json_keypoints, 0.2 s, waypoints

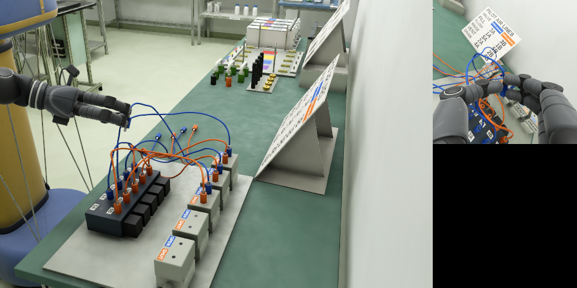R 782 -508 232, 88 36 -32, 48 -70 53, 2, tips 0 -15 159, 15 7 161, -15 12 161. Camera 1176 -1233 622, -22 84 -49, 97 26 2
{"arm": {"points": [676.6, -551.3, 270.6, 776.4, -500.5, 225.9, 787.1, -516.0, 237.6], "thumb": [0.0, -15.1, 159.4], "index": [15.2, 6.8, 161.1], "middle": [-15.2, 12.4, 160.8]}}

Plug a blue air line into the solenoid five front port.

{"arm": {"points": [659.7, -600.1, 245.7, 764.2, -546.6, 218.6, 772.5, -563.9, 224.1], "thumb": [0.0, 3.4, 147.3], "index": [15.2, -8.3, 151.0], "middle": [-15.2, -3.7, 151.7]}}
